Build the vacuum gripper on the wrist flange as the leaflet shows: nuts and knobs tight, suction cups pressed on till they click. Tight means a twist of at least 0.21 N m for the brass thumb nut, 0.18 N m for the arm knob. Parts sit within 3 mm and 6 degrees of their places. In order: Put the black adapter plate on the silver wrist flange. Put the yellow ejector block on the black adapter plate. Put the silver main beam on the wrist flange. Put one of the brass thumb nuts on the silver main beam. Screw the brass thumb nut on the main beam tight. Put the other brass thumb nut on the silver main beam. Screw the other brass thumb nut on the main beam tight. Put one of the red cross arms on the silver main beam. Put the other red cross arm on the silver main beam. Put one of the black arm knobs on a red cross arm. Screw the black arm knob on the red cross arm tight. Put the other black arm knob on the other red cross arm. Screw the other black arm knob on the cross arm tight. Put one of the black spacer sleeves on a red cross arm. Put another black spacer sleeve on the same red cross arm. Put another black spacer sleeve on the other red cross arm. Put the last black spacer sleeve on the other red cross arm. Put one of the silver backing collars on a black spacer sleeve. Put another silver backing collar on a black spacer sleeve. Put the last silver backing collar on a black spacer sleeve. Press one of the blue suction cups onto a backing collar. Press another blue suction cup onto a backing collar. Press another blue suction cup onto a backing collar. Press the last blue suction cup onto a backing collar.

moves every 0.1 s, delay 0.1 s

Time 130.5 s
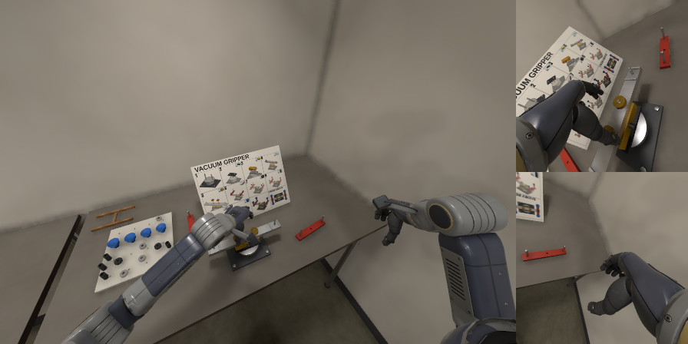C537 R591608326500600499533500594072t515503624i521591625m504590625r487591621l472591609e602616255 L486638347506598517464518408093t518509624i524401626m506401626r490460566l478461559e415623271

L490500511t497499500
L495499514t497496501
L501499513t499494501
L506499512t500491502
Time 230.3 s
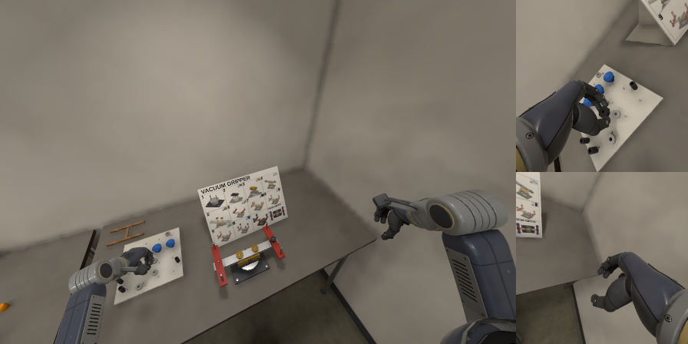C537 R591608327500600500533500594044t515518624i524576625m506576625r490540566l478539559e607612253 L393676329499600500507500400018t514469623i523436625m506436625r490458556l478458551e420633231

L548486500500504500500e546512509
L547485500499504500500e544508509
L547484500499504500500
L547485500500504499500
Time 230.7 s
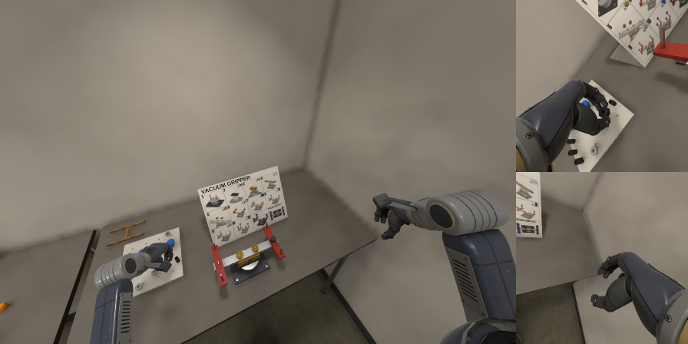C537 R591607327500600500533500594044t515518624i524576625m506576625r490540566l478539559e607612253 L414669330499600500502500400018t514469624i523436625m506437625r490458556l478458551e439637234

L546484500500503499500
L546483500500504500500
L546483501500504500500
L547485500500504500500
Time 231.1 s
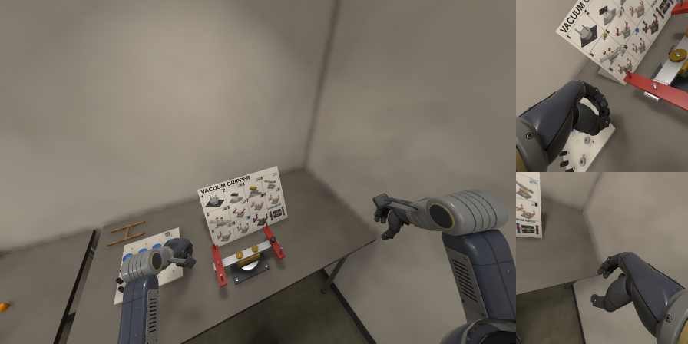C537 R591608327500600500533500594044t515518624i524576625m506576625r490540566l478539559e607612253 L435662330499600500496500400018t514469624i523436625m506437625r490458556l478458551e449637234

L546490499500503500500
L543495498500503499500
L534503499500503499500
L523510499500503499500
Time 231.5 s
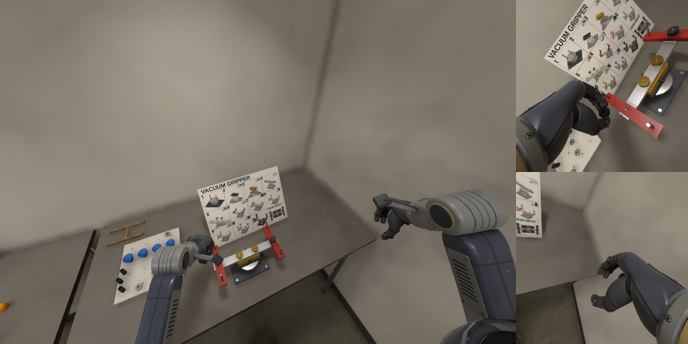C537 R591608327500600500533500594044t515518624i524576625m506576625r490540566l478539559e607612253 L455657330499600500491500400018t514469624i524436625m506437625r490458556l478458551e447637234

L512513499
L503512498
L499507498
hold
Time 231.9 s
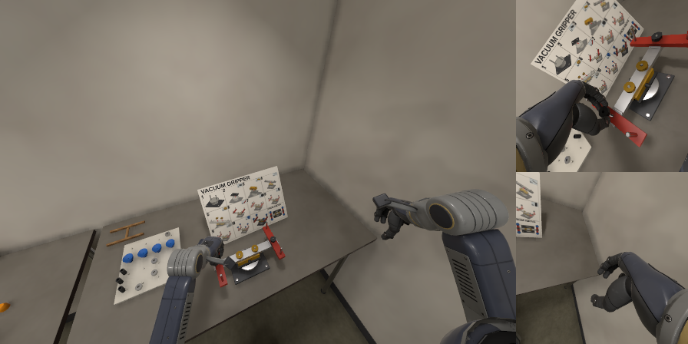C537 R591608327500600500533500594044t515518624i524576625m506576625r490540566l478539559e607612253 L462662330500600500489500401018t514469624i524436625m506437625r490458556l478458551e454637232

hold
hold
hold
hold
L498500498
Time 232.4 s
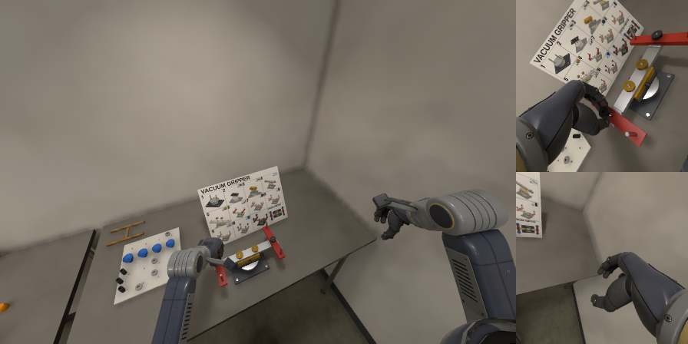C537 R591608327500600500533500594044t515518624i524576625m506576625r490540566l478539559e607612253 L461663330500600500489500401018t514469624i524436625m506437625r490458556l478458551e455637231

hold
L499500499
hold
L499500499500500501500
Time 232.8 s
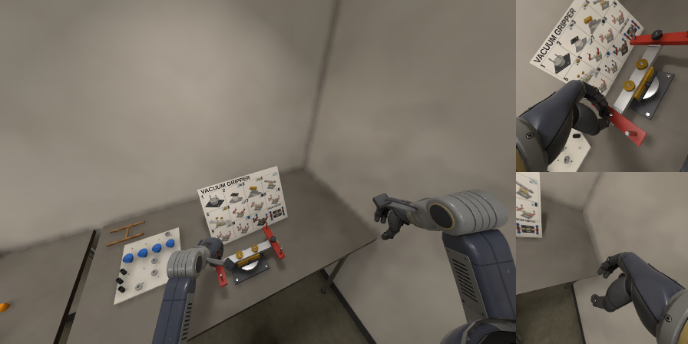C537 R591608327500600500533500594044t515518624i524576625m506576625r490540566l478539559e607612253 L461663330500600500489500401018t514469624i524436625m506437625r490458556l478458551e455636231

L499501499
L500503498501500500500
L500504498t500488497
L500504498
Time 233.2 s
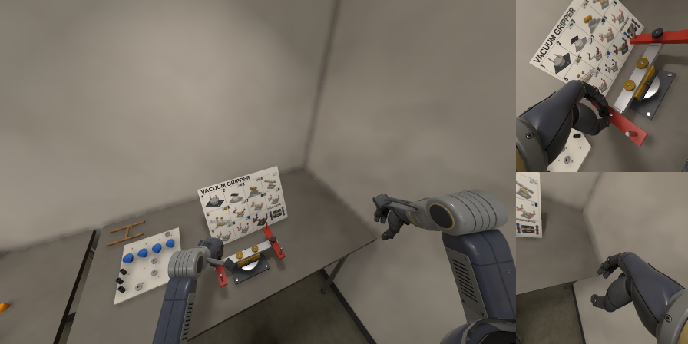C537 R591608327500600500533500594044t515518624i524576625m506576625r490540566l478539559e607612253 L461664330499600500489500401018t514469624i524436625m506437625r490458556l478458551e457636231

L499504499
L499504499
L498504499
hold
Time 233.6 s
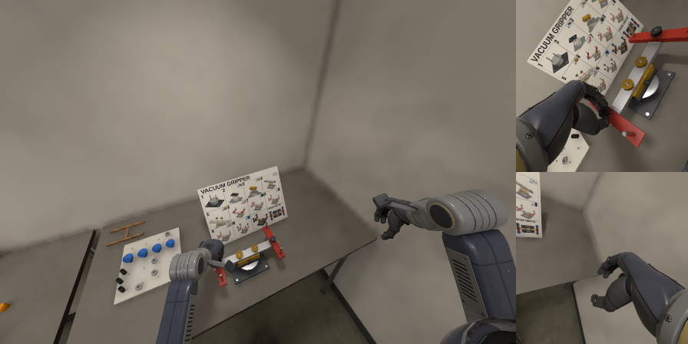C537 R591608327500600500533500594044t515518624i524576625m506576625r490540566l478539559e607612253 L461666330499600501489501401018t513469624i523436625m506436625r490458556l478458551e459636230

hold
hold
L500501499
L500504499
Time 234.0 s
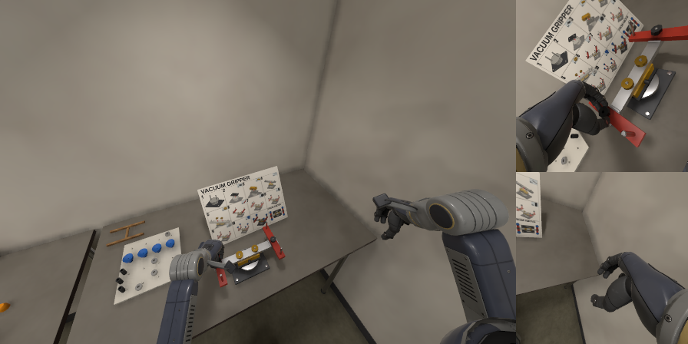C537 R591608327500600500533500594044t515518624i524576625m506576625r490540566l478539559e607612253 L461666330499600501489501401018t513469624i523436625m506436625r490458556l478458551e459636230

L499505499
L499504499501502500500
L499502499501514500500
L499500499500528500500
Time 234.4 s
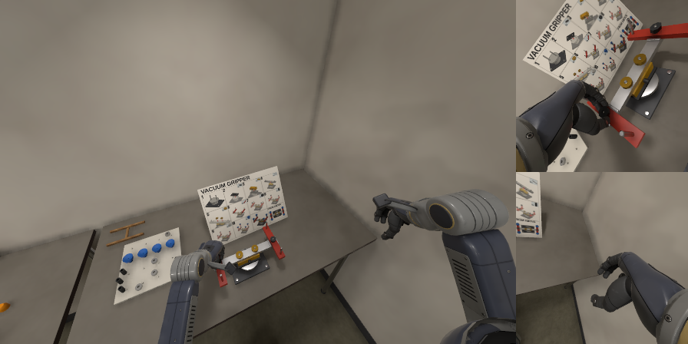C537 R591608327500600500533500594044t515518624i524576625m506576625r490540566l478539559e607612253 L461668330499600501488501401018t513469624i523436625m506437625r490458556l478458551e460635229

L499500499499534499500
L499501499500532499500
L499500499500520499500
hold
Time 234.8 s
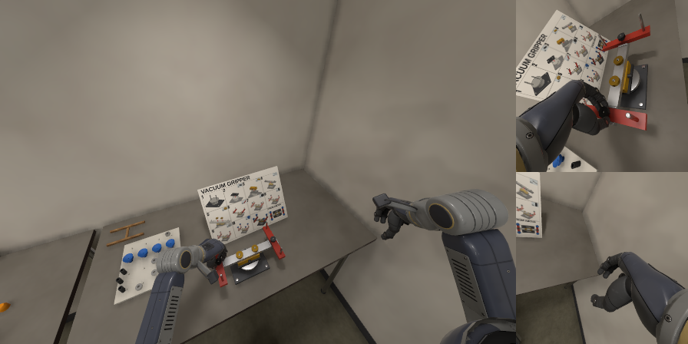C537 R591608327500600500533500594044t515518624i524576625m506576625r490540566l478539559e607612253 L461668330500600501445501416018t513469624i523436625m506437624r490458556l478458551e443637235

hold
hold
Lt501491497i499505498m500504499
Lt501497500i500502500m500501500
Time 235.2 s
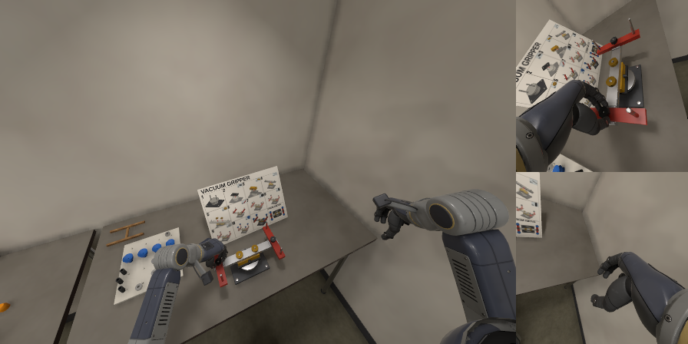C537 R591608327500600500533500594044t515518624i524576625m506576625r490540566l478539559e607612253 L461668330500600501441501420018t514469624i523436625m506437625r490458556l478458551e440637237

Lt500501500i500499500m500499500
Lt500502500i500498500m500498500
Lt500503500i500497500m500497500
Lt500504500i500496500m500496500
Lt501512500i500488500m500488500r500500503l500501501
Lt501519500i500481500m500481500r500501504l501502505
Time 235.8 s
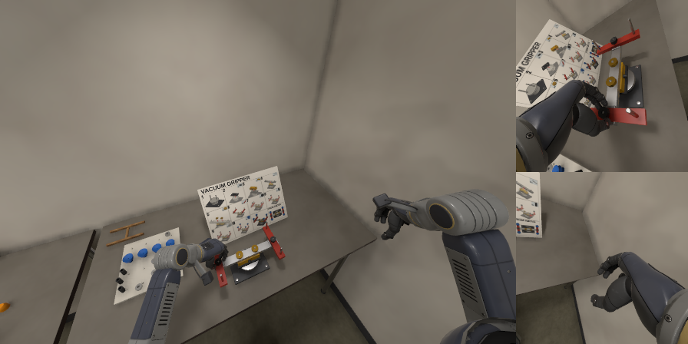C537 R591608327500600500533500594044t515518624i524576625m506576625r490540566l478539559e607612253 L461668330500600501441501420025t514473624i524433625m506433625r490458556l478458551e440637236

Lt501524500i500476500m500476500r500502507l500501504
Lt501522500i500481500m500478500l500501502
Li500488500r500499503l500500502
Lr500500502
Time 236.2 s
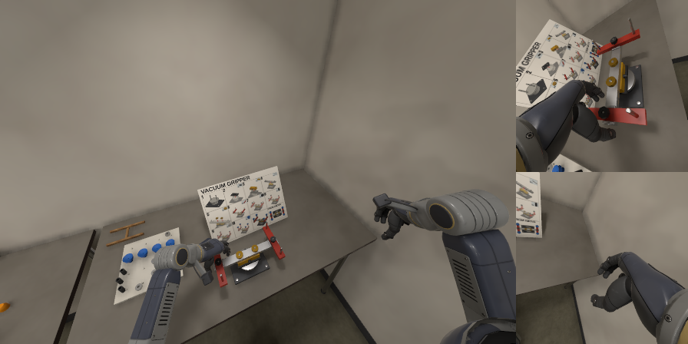C537 R591608327500600500533500594044t515518624i524576625m506576625r490540566l478539559e607612253 L461668330500600501441501420078t515499625i524406625m506406625r490460563l478460555e440637236

Li500498500r500500502
Ll501500502
L500499499501500500500
L503497504504500497500
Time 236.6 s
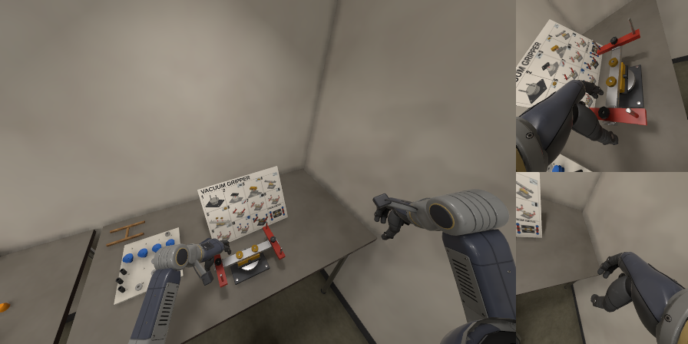C537 R591608327500600500533500594044t515518624i524576625m506576625r490540566l478539559e607612253 L461668330500600501441501420090t515506624i524401625m506401625r490459565l478460558e440637236

L507495510508500495500l500500501
L508494512509500494500
L507495512508500494500
L504497514505499496500
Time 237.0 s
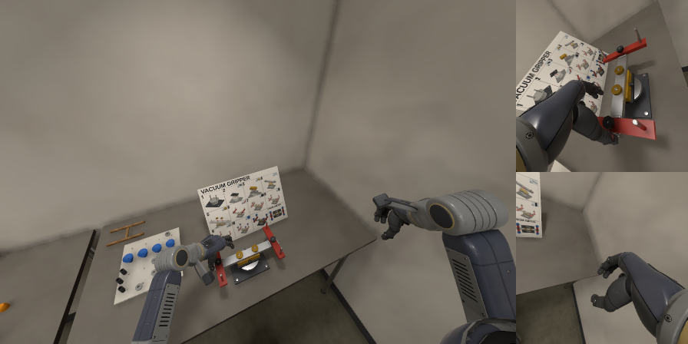C537 R591608327500600500533500594044t515518624i524576625m506576625r490540566l478539559e607612253 L465666335508599512441514420090t515506625i524401625m506401625r490459566l478460559e442637236

L501499515502498499500e471497513
L499499514500497500500e473497514
L499500512500496500500t498494501e482497512
L504499510501497499500t498491502
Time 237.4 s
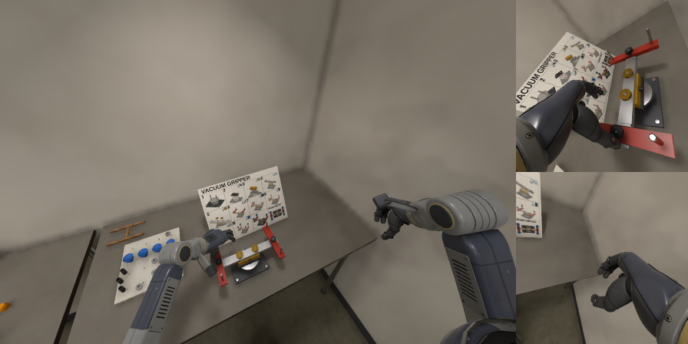C537 R591607327500600500533500594044t515518624i524576625m506576625r490540566l478539559e607612253 L466666342509599514444516419096t516514622i524401625m506401625r490459566l478460559e434636240

L508499508501497499500t500489503
L511499503500497500500t502488503
L512500498500497500500t505489503
L511500493501497499500t508493502
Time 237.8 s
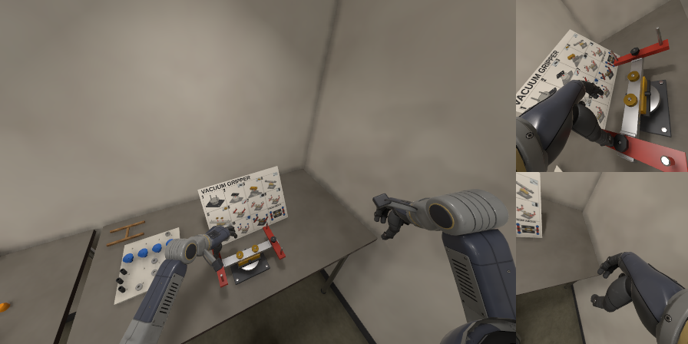C537 R591608327500600500533500594044t515518624i524576625m506576625r490540566l478539559e607612252 L468666344508599515447517417089t508504624i524401625m506401625r490459566l478460559e430636243

L510501489500497499500t511496502
L505501487499497500500t512501501
L499500487500496500500t509506499
L494500489500496500500t504509498
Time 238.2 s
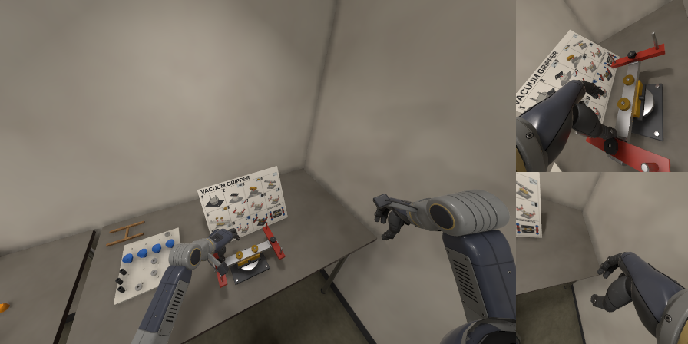C537 R591608326500600500533500594044t515518624i524576625m506576625r490540566l478539559e607612252 L470666341508599515451517415079t518495627i524401625m506401625r490459566l478460559e436637239

L489501492500497500500t500510498
L486501496500497500500t496507499
L485500500500497500500t493507499
L487500504500497500500t491504499
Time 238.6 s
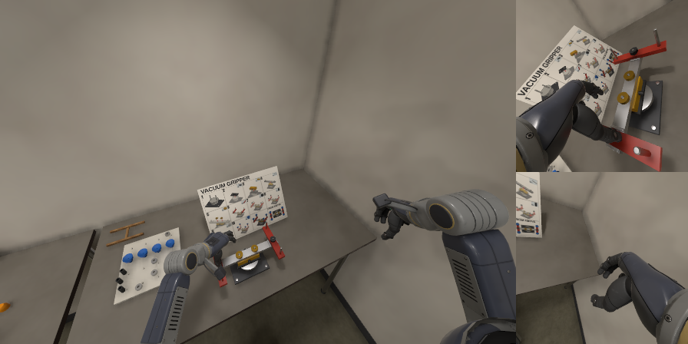C537 R591608327500600500533500594044t515518624i524576625m506576625r490540566l478539559e606612253 L467666339508598516455517412089t523505625i524401625m506401625r490459566l478460559e445637234

L487500507500497501500t489502499
L491500510500498501500t488498500
L496500511500498500500t490494501
L502499510501497500500t494492501
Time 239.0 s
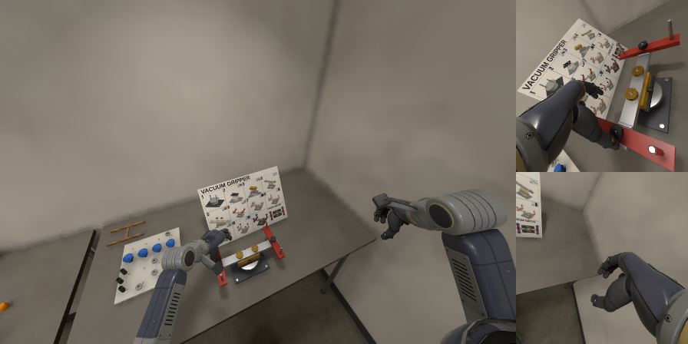C537 R591608327500600500533500594044t515518624i524576625m506576625r490540566l478539559e607612253 L463667342506599515459516410096t513513622i524401625m506401625r490459566l478460559e441637237

L507499508501497500500t499493502
L510499504500498500500t502495501
L511498500500498500500t505496501
L509499495501497499500t507498501
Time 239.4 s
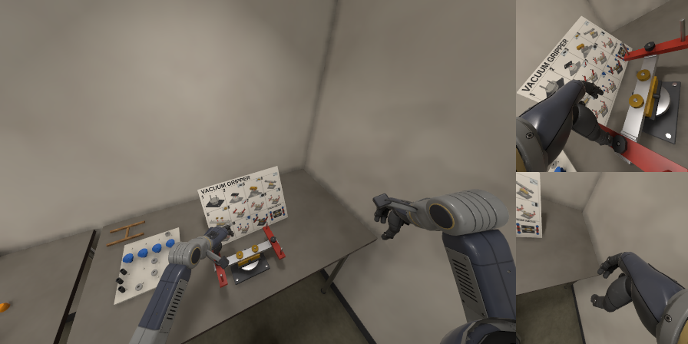C537 R591608326500600500533500594044t515518624i524576625m506576625r490540566l478539559e607612252 L466666345505599516462517409088t507504624i524401625m506401625r490459566l478460559e435637240

L507500491500497499500t509501501
L505500488500497500500t511504501
L502501486500496500500t512509500
L496501486499496500500t510514498
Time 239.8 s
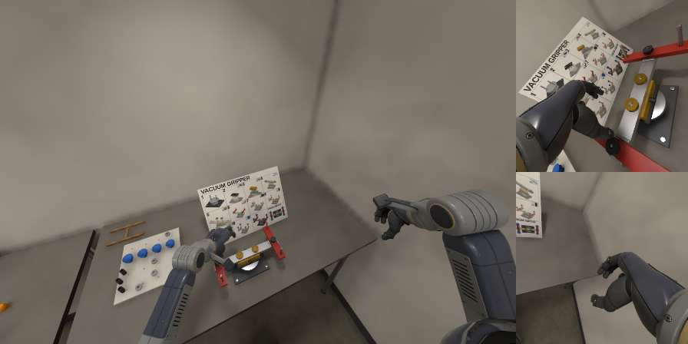C537 R591608326500600500533500594044t515518624i524576625m506576625r490540566l478539559e607612252 L468666343505598517466518408078t513493626i524401625m506401625r490459566l478460559e440637237

L490501488499496500500t505517497
L486500493500497500500t499515496
L485500497500497500500t495510497
L487500502500497500500t494504498
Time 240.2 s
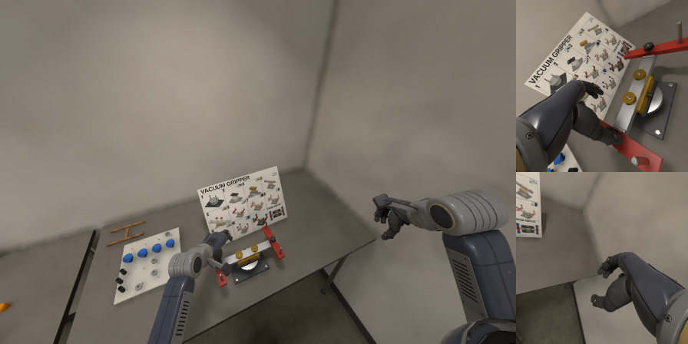C537 R591608327500600500533500594044t515518624i524576625m506576625r490540566l478539559e606612253 L465666340504598517471517406094t522510623i524401625m506401625r490459566l478460559e449637232

L490500506500497500500t495498501
L493500508500497500500t497494502
L496500509500498500500t497492502
L501499510500498500500t498490502
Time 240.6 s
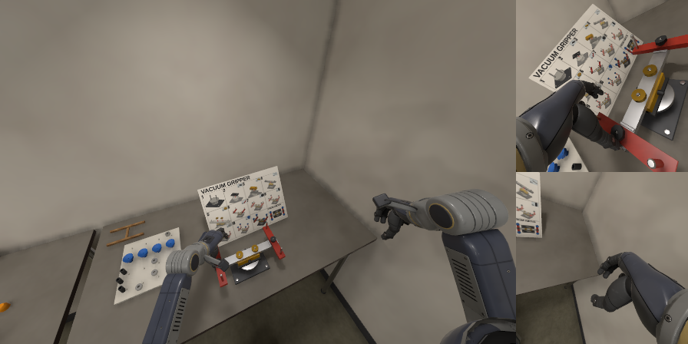C537 R591608327500600500533500594044t515518624i524576625m506576625r490540566l478539559e607612253 L461667343503599516475517405096t515514622i524401625m506401625r490459566l478460559e446637234

L505499509500497500500t500489503e476499512
L508499506501497500500t503489503e484499508
L511499502501497499500t506491502e494499504
L512500497500497499500t507494502
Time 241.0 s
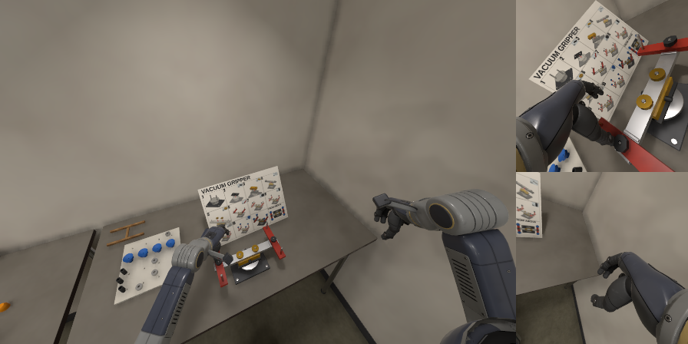C537 R591607327500600500533500594044t515518624i524576625m506576625r490540566l478539559e607612253 L463666346502599517479517404087t510503625i524401625m506401625r490459566l478460559e437637238

L511500492500497499500t507499501
L508500488500497500500t507503500
L502500487500496500500t504506499
L497500487t502510498
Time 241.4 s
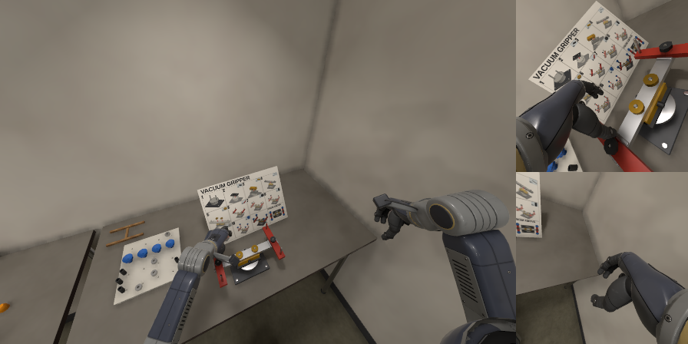C537 R591608326500600500533500594044t515518624i524576625m506576625r490540566l478539559e606612252 L466666344502598517483517403078t517494626i524401625m506401625r490459566l478460559e441637236

L492500488500497500500t500513498
L488500492500497500500t496513497
L486500495500497500500t494511497
L485500500500497501500t492508498
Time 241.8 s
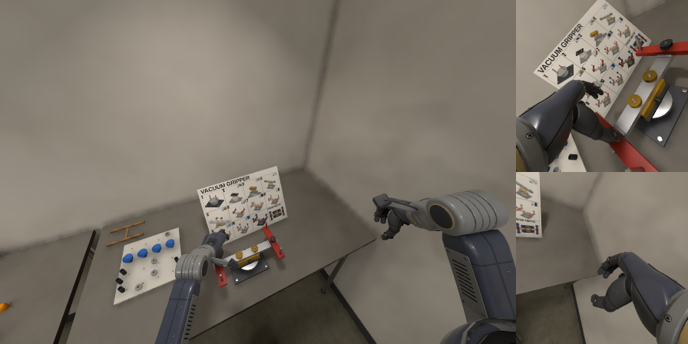C537 R591608327500600500533500594044t515518624i524576625m506576625r490540566l478539559e606612253 L464667340502598517488517402090t523506624i524401625m506401625r490459566l478460559e452637231

L485500504500497501500t491504499
L488500507500498500500t491499500
L493500509500498500500t492495501
L499500510500497500500t496494501
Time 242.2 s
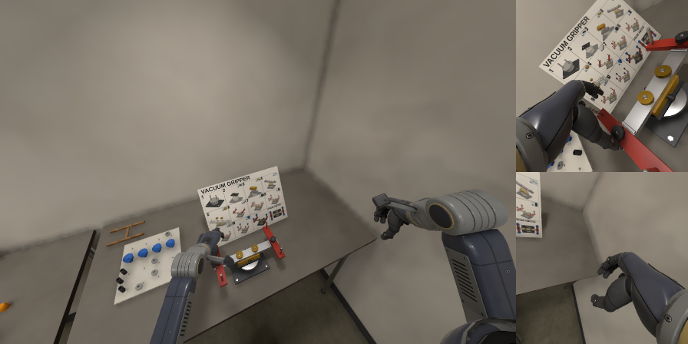C537 R591608327500600500533500594044t515518624i524576625m506576625r490540566l478539559e607612253 L459667343501599517492517402096t513513622i524401625m506401625r490459566l478460559e450637232

L503499509500497500500t499493502
L506500506500497500500t503494502
L509500503500497500500t505494502
L511499499501497500500t508495502
